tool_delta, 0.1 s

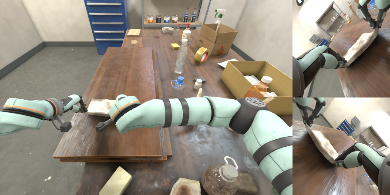R -89 382 328, -8 96 27, -22 -28 93, 0, tips 13 34 105, 19 42 106, 4 41 106. L -243 381 326, 7 96 27, -19 27 -94, 0, tips 12 -39 104, 20 -44 106, 6 -39 105. Camera 482, 0 69 73, 100 -1 0

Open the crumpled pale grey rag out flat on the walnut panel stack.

R504481505496499500500t502523489i497484492m500493497 L504520504504499500500t502481490i496517492m499506497
